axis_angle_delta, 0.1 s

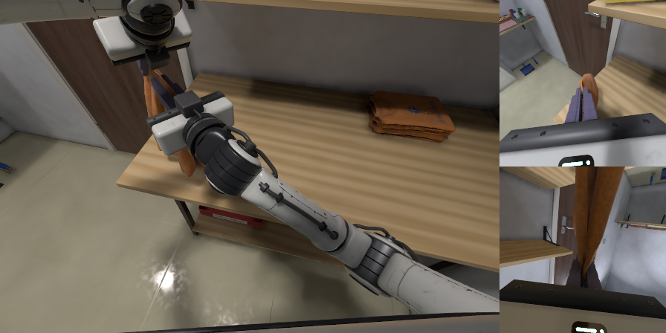R 543 150 1064, 84 54 0, -54 84 0, 8. L 611 195 1065, 63 40 -67, 54 -84 -1, 4. Base. Head -3 52. Camera 145 -4 1294, 62 -3 -78, -5 -100 0

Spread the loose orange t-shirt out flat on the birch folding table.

right position: -0.3 0.0 -0.2; rotation: 0.00 0.00 -1.00 5.0; gripper: 0.5
left position: 0.0 -0.5 -0.3; rotation: 0.00 0.00 -1.00 4.5; gripper: 0.1
base: 0.0 0.0 0.0
